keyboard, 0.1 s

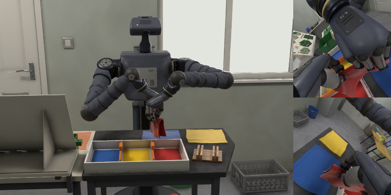R 32 502 1670, 0 100 0, 100 0 4, 0, tips 16 43 122, 20 58 126, 3 56 125, -13 51 122, -27 53 109. L 33 502 1557, 0 100 0, 100 0 4, 0, tips 16 -43 122, 20 -59 125, 4 -54 124, -12 -51 121, -28 -53 109. Base. Camera 661, 0 25 97, 100 1 0

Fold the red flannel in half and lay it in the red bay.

R> d12 s8 L> d12 s8
